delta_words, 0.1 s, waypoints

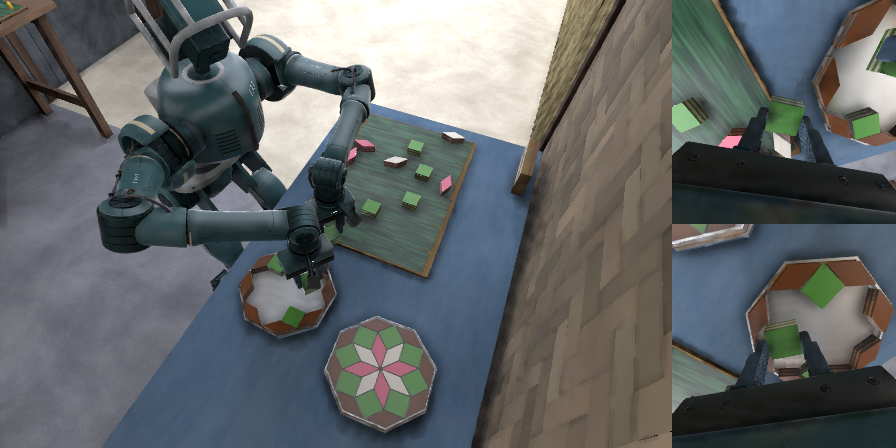R -65 823 459, 0 100 0, -89 1 -45, 41. L -16 825 592, 0 100 0, -89 0 -45, 41. Base. Camera 902, 0 80 60, 100 0 0

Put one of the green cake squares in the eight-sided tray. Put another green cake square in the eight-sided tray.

R right 0 tipaway 0 close 6 L away 1 tipaway 0 close 6 B498480433
